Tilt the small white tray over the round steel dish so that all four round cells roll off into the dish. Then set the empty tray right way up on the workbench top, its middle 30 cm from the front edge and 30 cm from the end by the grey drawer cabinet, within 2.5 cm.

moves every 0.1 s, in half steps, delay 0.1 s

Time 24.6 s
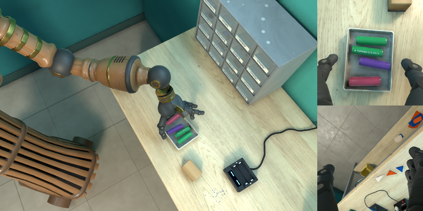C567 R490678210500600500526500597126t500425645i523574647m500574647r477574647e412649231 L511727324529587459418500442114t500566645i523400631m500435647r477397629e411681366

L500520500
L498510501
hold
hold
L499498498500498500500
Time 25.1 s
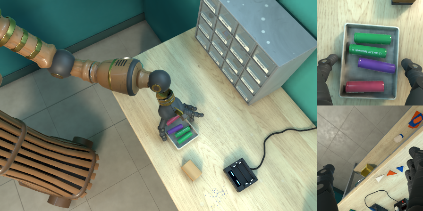C567 R490678210500600500526500597126t500425645i523574647m500574647r477574647e412649231 L511731324529587459418500442114t500566645i523400631m500435647r477397629e411682366

R500498500
hold
Lt500492500i500498498m500508500
L498498501t500488500m500511500
R498498501 Lm500511500
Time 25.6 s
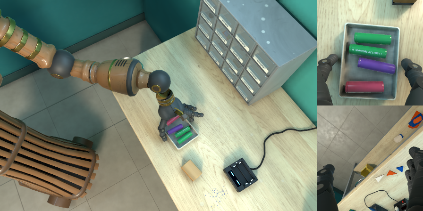C567 R491678210500600500525500597126t500425645i523574647m500574647r477574647e412649231 L511731324529587459419500441107t500563645i523400632m500438647r477397629e410682366

R499500498 Lt500492500m500511500
Lt500500501m500506501r500501501
Lt500492503i500499499m500522501r500504503
Lt500480502i500503502m500536498r500506505
Lt500475501i500505504m500540496r500506505
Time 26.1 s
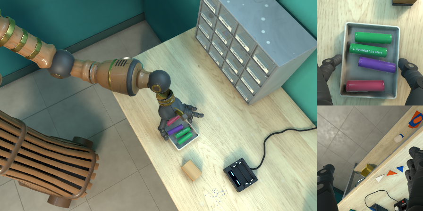C567 R491678210500600500526500597126t500425645i523574647m500574647r477574647e412649231 L512731324529587459419500441095t500559646i523401633m500447647r477399630e411681366

Lt500472499i500506504m500541493r500506505
Lt500471498i500504503r500506505
Lr500507505
Lt500472499i500501500r500507504
Lr500507504
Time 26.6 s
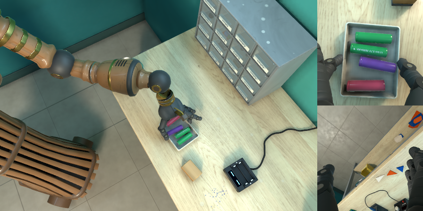C567 R490678210500600500526500597126t500425645i523574647m500574647r477574647e412649231 L512731324529587459419500441093t500558645i523411640m500447647r477409638e411681366

L499492503502500499500r500507504
L499480503503500501500r500507504
L500462500504500503500r500507504
L502446499507500505500r500506503
L501442497507500505500
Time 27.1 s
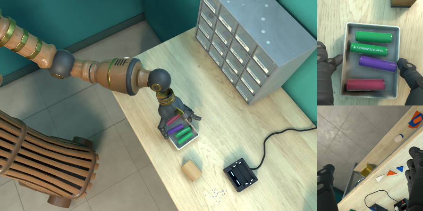C567 R491678210500600500526500597126t500425645i523574647m500574647r477574647e412649231 L511726324528588462419500441093t500558645i523416643m500447647r477419644e412681365

L501448497507500505500
L499464498506500504500
L500482500
hold
R498496501
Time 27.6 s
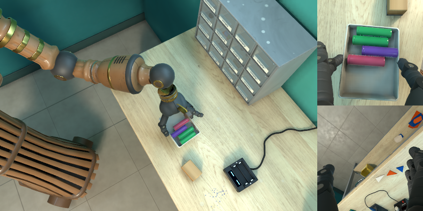C567 R490678210500600500526500597126t500425645i523574647m500574647r477574647e412649231 L512717323525591466419500441093t500558645i523416643m500447647r477421645e415679363

L498496501
R501500502 L499498503
L496498513503506501500
L485494532507516501500
L476488550512524501500
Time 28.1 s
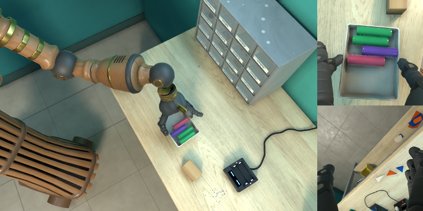C567 R491678210500600500526500597126t500425645i523574647m500574647r477574647e412649231 L511717326523591467417501444093t500558645i523416643m500447647r477421645e415679365

L469488563514530502500
L468488565514534502500
L470488564516534501500
L472486565516534501500
L472488565514536502500
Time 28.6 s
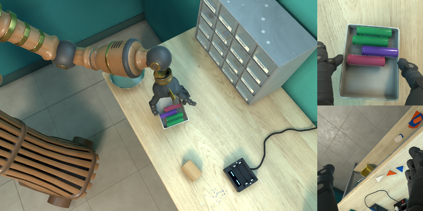C567 R490678210500600500526500597126t500425645i523574647m500574647r477574647e412649231 L503714343514596475404506472093t500558645i523416643m500447647r477422645e413679378

L472488564514536502500
L472488564516534501500
L472486564517534498500
R500498500 L472488564518534500500
L472488561520532499500
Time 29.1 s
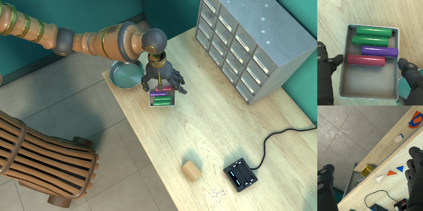C567 R490678210500600500526500597126t500425645i523574647m500574647r477574647e412649231 L495711361507599486401508507093t500558645i523416643m500447647r477422645e410678390

L471488559521530498500
L471488557523528497500
L468486556525528496500
L468486552527526495500
L468488547528522493500
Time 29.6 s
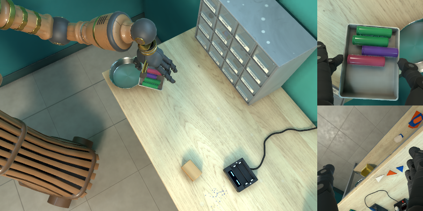C567 R491678210500600500526500597126t500425645i523574647m500574647r477574647e412649231 L487708378509599506407506536093t500558645i523416643m500447647r477422645e403677400

L469490545530520489500
L468490539532518488500
L468490534531514487500
L468492530532512484500
L470494524532510484500
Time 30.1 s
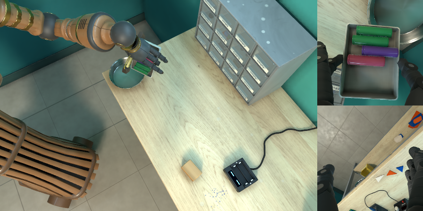C567 R491678210500600500526500597126t500425645i523574647m500574647r477574647e413649231 L479706389523592532415503553093t500558645i523416643m500447647r477422645e389680404

R497498499 L469498518533508481500
L469502513532506479500
R497500499 L473506509532504479500
R499500498 L479508504530502480500
L483508497527500482500
